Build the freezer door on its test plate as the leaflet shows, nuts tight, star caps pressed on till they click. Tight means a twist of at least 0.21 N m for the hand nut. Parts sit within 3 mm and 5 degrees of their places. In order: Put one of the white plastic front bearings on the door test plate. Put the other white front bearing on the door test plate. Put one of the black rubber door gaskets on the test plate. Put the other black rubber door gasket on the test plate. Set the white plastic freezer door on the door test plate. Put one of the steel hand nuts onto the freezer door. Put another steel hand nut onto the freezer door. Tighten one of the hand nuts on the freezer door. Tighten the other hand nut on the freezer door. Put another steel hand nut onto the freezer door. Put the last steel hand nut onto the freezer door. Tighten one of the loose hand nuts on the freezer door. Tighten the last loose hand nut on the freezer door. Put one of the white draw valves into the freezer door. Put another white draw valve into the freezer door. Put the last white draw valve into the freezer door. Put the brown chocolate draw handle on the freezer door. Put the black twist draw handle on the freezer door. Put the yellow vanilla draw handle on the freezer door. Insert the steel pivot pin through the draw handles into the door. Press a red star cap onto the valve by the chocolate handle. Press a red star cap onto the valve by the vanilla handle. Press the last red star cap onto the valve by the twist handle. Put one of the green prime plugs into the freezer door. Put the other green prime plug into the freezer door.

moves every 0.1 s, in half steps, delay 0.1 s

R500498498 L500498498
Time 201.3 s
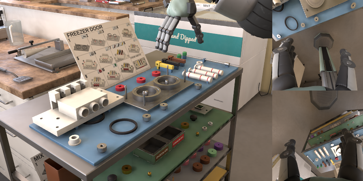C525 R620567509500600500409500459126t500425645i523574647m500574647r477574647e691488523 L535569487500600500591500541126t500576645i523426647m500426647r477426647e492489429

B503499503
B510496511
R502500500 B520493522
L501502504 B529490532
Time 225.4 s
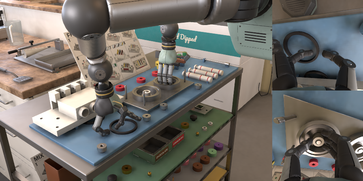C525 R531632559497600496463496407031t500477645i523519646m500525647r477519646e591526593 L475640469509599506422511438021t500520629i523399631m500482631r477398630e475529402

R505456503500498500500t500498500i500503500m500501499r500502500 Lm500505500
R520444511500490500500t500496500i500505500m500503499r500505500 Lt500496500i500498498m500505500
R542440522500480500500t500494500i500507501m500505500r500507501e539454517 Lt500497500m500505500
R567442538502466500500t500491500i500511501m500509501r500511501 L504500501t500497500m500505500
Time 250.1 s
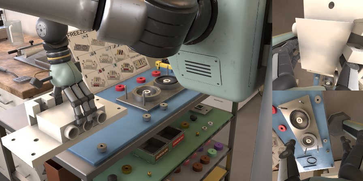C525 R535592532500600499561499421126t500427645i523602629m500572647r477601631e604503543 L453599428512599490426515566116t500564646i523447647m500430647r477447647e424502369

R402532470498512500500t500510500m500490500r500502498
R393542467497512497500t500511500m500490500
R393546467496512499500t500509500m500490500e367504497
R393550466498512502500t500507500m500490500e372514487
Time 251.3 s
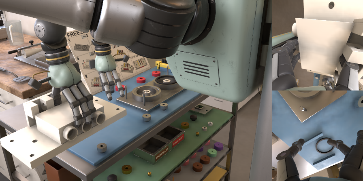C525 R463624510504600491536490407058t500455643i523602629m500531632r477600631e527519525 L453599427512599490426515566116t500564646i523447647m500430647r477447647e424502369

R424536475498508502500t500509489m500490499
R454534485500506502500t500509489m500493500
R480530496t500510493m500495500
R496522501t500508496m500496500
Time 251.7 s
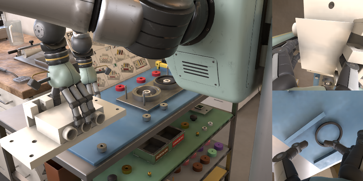C525 R450632506504599490532489406036t500468630i523602629m500522631r477600631e516528514 L452599427512599490426515566116t500564646i523447647m500430647r477447647e424502369

R503514503t500507499
Rt500506500
Rt500507501m500499500
Rt500505501
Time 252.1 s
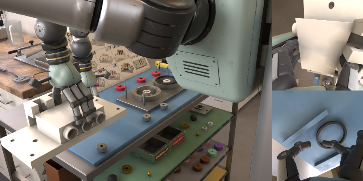C525 R450634506503599490532489406027t500475629i523602629m500519631r477600631e516529513 L453599427512599490426515566116t500564646i523447647m500430647r477447647e424502369

Rt500504500
Rt500500499i500500501m500497499
Rt500502498i500499502m500493497r500500499
Rt500501500i500500501m500500501r500503498
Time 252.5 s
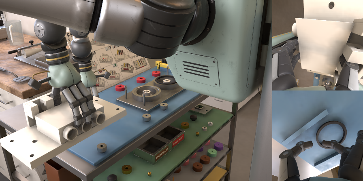C525 R450634506503599490532490406020t500478628i523603629m500516630r477600632e516529513 L453599427512599490426515566116t500564646i523447647m500430647r477447647e424502369

R508496500m500502501r500504496
Rr500503498
Rr500504496
Rr500503497
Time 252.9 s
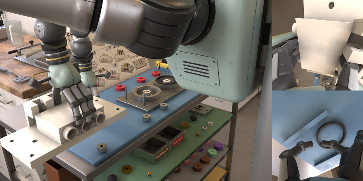C525 R450634506503599490532490406021t500479629i523602630m500518631r477601631e516529514 L453599427512599490426515566116t500564646i523447647m500430647r477447647e424502369

Rr500502498
R504506499
R503518497500502500500
R503524495
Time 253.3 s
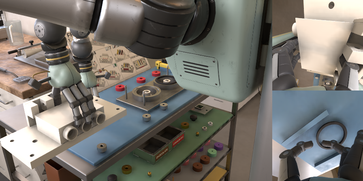C525 R450636506503599490531489406021t500479629i523602629m500518631r477603629e516530513 L453599427512599490426515566116t500564646i523447647m500430647r477447647e424502369

R505522495
R504516499
R504512499
R504506499
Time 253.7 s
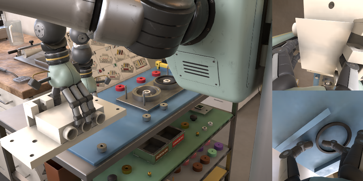C525 R450640505503599490531490406021t500480628i523602629m500518631r477603629e515533511 L453599427512599490426515566116t500564646i523447647m500430647r477447647e424502369

hold
Rt500500501
Rt500501501m500498500
Rt500504501m500495500
hold
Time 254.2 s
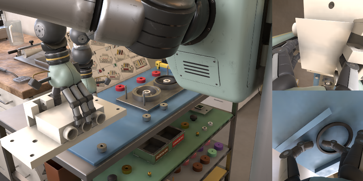C525 R450640506503600491531490405019t500481628i523602629m500517631r477603629e515533511 L453599427512599490426515566116t500564646i523447647m500430647r477447647e424502369

Rt500504501m500495500
Rm500495500
Rt500503501m500495500
Rt500503501m500495500
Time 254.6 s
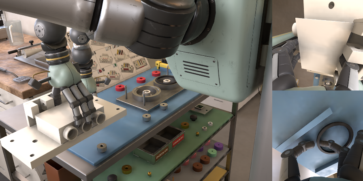C525 R449640506503600491531490405010t500484628i523602629m500511631r477603629e515533511 L453599427512599490426515566116t500564646i523447647m500430647r477447647e424502369

Rt500504501m500495500
R507502495t500504500m500495500
Rt500504500
Rt500502499m500496497r500499501
Rt500506496i500496503m500488491r500495504
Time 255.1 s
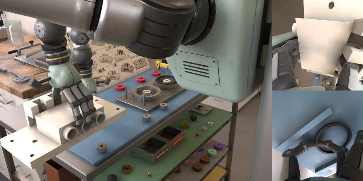C525 R449640506503600491531490405002t500486629i523602629m500507632r477603629e515533511 L453599427512599490426515566116t500564646i523447647m500430647r477447647e424502369

Rt500511493i500494505m500482486r500494505
Rt500512493i500494505m500481486r500494505
Rt500513492i500494505m500480486r500494505
Ri500494505r500494505
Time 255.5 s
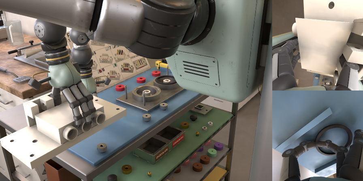C525 R450641506503599490531490405001t500487628i523597634m500505630r477597634e515533511 L453599427512599490426515566116t500564646i523447647m500430647r477447647e424502369

Ri500493505r500493505
Ri500493504
Ri500496503r500493504
R507496497i500494504r500493504
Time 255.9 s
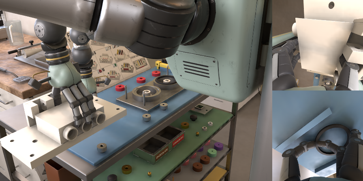C525 R450640506503599490531490405001t500487628i523591638m500505630r477593637e515533511 L453599427512599490426515566116t500564646i523447647m500430647r477447647e424502369

R507476497
R506448501i500497502
R513414507
R525396516e524430530
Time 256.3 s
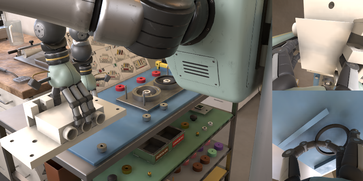C525 R450633506503599490531490406000t500486629i523591639m500504631r477593637e517527515 L452599427512599490426515566116t500564646i523447647m500430647r477447647e424502369

R558416536e548436552
R589452553e569458567
R604480567
R605494571
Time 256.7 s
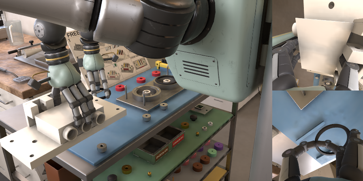C525 R463618514503600491531490405000t500486629i523591639m500504631r477593637e533515530 L453599427512599490426515566116t500564646i523447647m500430647r477447647e424502369

R603498570
R602498566
R602498566
R600502564e583494533
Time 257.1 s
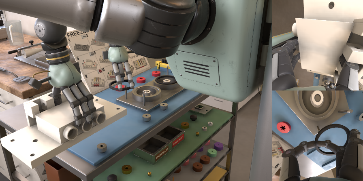C525 R485618530503599490531490406000t500486629i523591639m500504631r477593637e554514541 L453599427512599490426515566116t500564646i523447647m500430647r477447647e424502369

R587510559e568496524
R569516546e548506515
R541524528e519512506
R516528510
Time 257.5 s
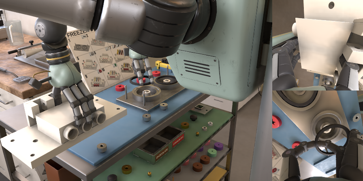C525 R503621542503599490531489406000t500486629i523591639m500504631r477593637e566514545 L453599427512599490426515566116t500564646i523447647m500430647r477447647e424502369

R504522501
R502514498
R502504498
R504500499500500500500
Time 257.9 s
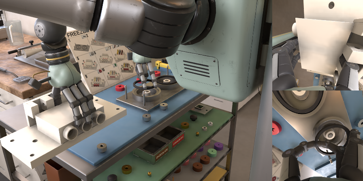C525 R503626542503599490531489406000t500486629i523591639m500504631r477593637e566516545 L453599427512599490426515566116t500564646i523447647m500430647r477447647e424502369

hold
hold
hold
hold
R501498496
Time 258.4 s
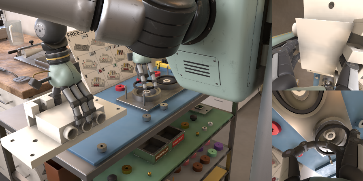C525 R503626542503599490531489406000t500486629i523591639m500504631r477593637e566516545 L453599427512599490426515566116t500564646i523447647m500430647r477447647e424502369

hold
hold
R502498498
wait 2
R509508498
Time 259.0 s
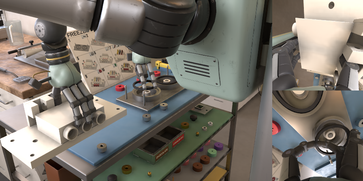C525 R503626542503599490531489406000t500486629i523591639m500504631r477593637e565516545 L453599427512599490426515566116t500564646i523447647m500430647r477447647e424502369

R513518497
R513520497
R509516498
R506512499
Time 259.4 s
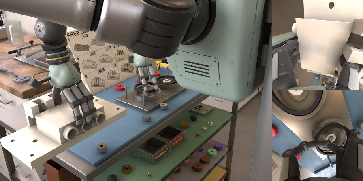C525 R504630542504599490531489406000t500486629i523591639m500504631r477593637e566519546 L453599427512599490426515566116t500564646i523447647m500430647r477447647e424502369

R504508499
R502504498
hold
hold
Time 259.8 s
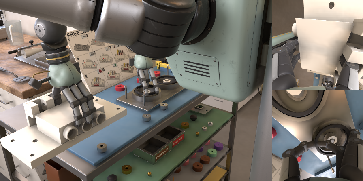C525 R505631542503599490531489406000t500486629i523591639m500504631r477593637e566519546 L453599427512599490426515566116t500564646i523447647m500430647r477447647e424502369

hold
R501500496
Rt500511494m500485490r500495503
R499500494t500504498i500499501m500495497r500498501
Rt500499500i500500501m500500501r500500501
Rm500501500
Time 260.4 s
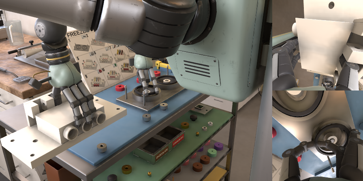C525 R504631542503599490531489405000t500486629i523591638m500504631r477593636e565519546 L453599427512599490426515566116t500564646i523447647m500430647r477447647e424502369

Rt500499500r500499501
R502500498t500498500i500502499m500501499r500499500
Rt500496500i500502499m500503499r500500499
Rt500492501i500506496m500509499r500504497
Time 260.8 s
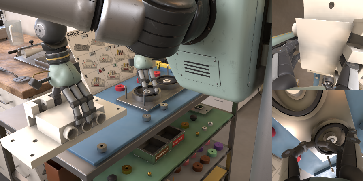C525 R504631541503599490531489406004t500485628i523590640m500507631r477592637e565520546 L453599427512599490426515566116t500564646i523447647m500430647r477447647e424502369

Rt500491501i500509493m500510499r500507495
Rt500491502i500508494m500507500r500507494
Rt500493502i500507494r500506495
Ri500506494
